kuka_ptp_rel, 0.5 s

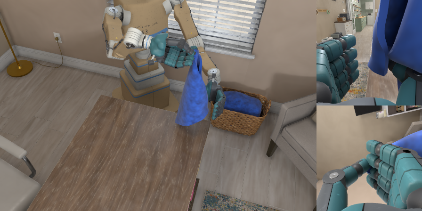R joints 85 35 56 74 -64 164, 837 -141 1323, 69 71 -11, -23 7 -97, 0, tips 0 -11 178, 43 5 183, 14 5 183, -14 5 183, -43 5 183. L joints 68 6 37 90 -28 14, 913 -46 990, 75 -66 2, -66 -75 0, 51, tips 0 40 180, 43 -37 184, 14 -37 184, -14 -37 184, -43 -37 184. Torso joints 367. Camera 1728 -751 2145, -61 31 -73, 45 89 0

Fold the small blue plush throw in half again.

R: GRIP(0.1)
L: PTP_REL {A1 2.93, A2 2.58, A3 -7.13, A4 9.17, A5 -2.21, A6 -8.38}
L: GRIP(51.7)
